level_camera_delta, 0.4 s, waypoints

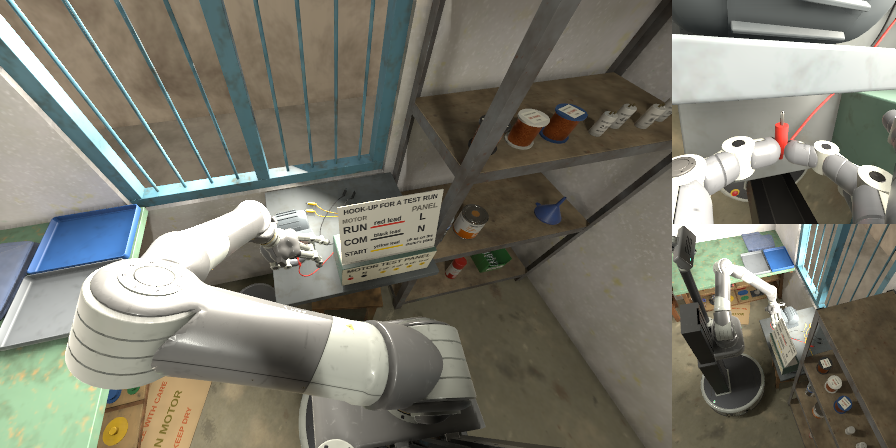R -117 794 417, 34 94 10, 90 -35 25, 3, tips 0 -16 159, 30 102 172, 0 10 160, -30 55 181. Base. Camera 869, 0 81 58, 100 0 0

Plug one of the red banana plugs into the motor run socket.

R501526500499499501497t500515489i500500500m500476483r500500500 B500500500
